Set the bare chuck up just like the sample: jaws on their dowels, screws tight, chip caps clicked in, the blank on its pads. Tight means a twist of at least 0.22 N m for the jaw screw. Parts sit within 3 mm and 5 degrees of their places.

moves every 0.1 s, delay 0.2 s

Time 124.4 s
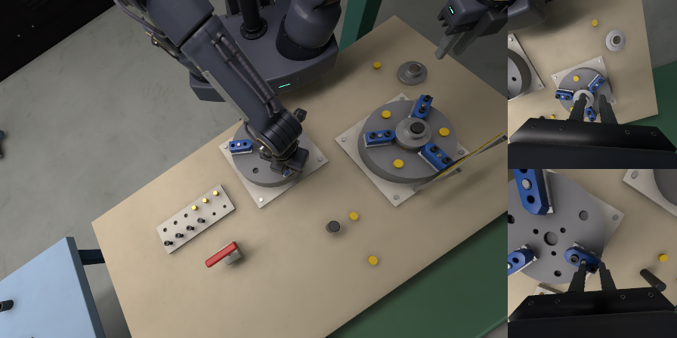C571 R495661298500600501598500481024e453545331 L583621345499600500599501514024e551526407

R499499501500439499500
R499500501500437499500
R499500501499437500500
R499499501499438499500
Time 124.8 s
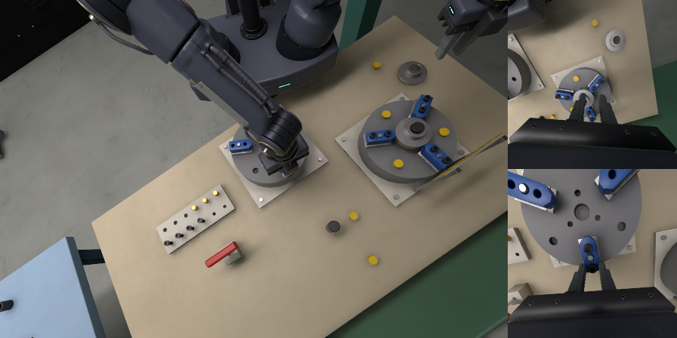C571 R495661298500600501577500564024e446548325 L583621345499600500599501514024e551526407

R499499501500439499500
R498500500500438500500
R499500501500438500500
R499499501500437499500
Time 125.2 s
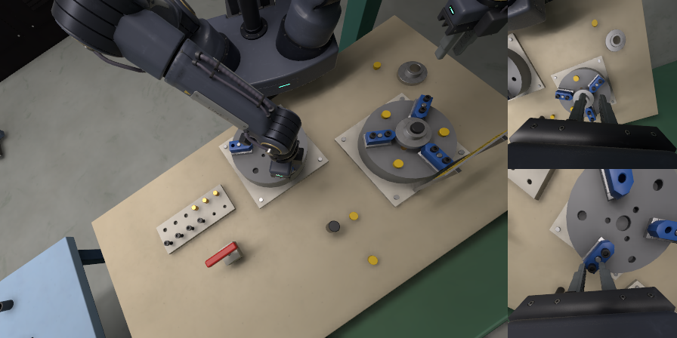C571 R495661298500600500498500600024e439552320 L583621345499600500599501514024e551526407

R499499501500438499500
R499499501499439499500
R500499501499438499500
R499499501500438499500
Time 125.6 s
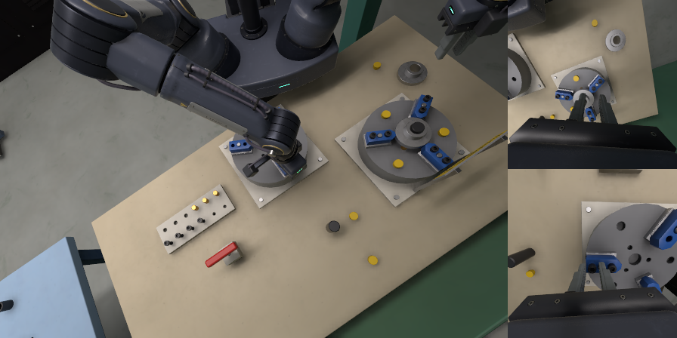C571 R495661298499600500421499561024e433557315 L583621345499600500599501514024e551526407

R499500501500438500500
R499500501499438499500
R499499501499437499500
R499499501500443499476e489516491
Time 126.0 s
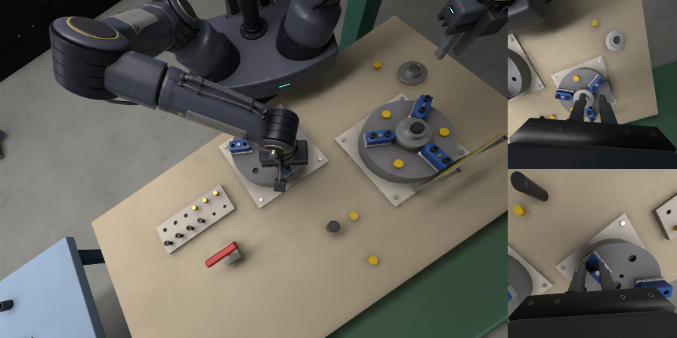C571 R495661298500600500403500475024e428562311 L583621345499600500599501514024e551526407

R499499501500461500500
R499500500500484500500
R499500501500495500500
hold
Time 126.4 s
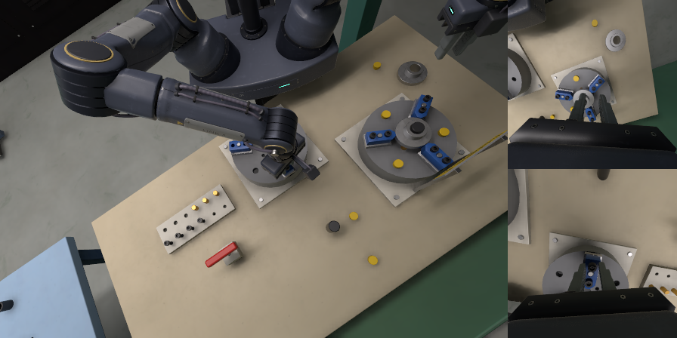C571 R495661298500600500439500421024e425566309 L583621345499600500599501514024e551527407

hold
hold
hold
R499500500500525500500
R499500500500550500500
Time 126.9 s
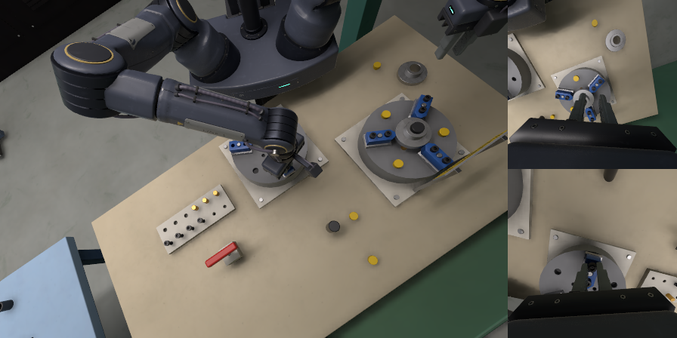C571 R495661298500600500441500419015e425567309 L583621345499600500599501514024e551527407

R499500500500561501500
R499500500500562501500
R499500500500562501500e510488508
R498500500500562501500
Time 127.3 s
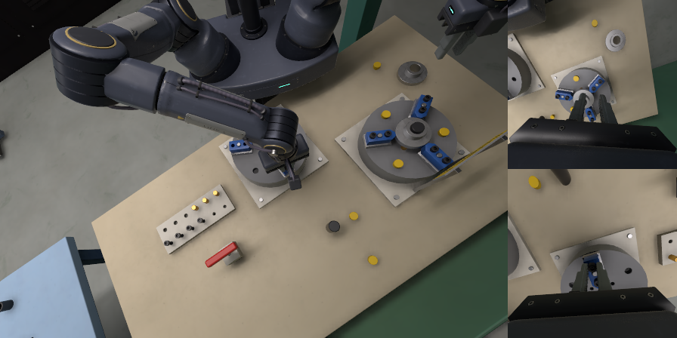C571 R495661299500600500401500485015e429561312 L583621345499600500599501514024e551527407

R498500500500562501500
R498500500500561501500
R498500500500563501500
R498500501500562501500
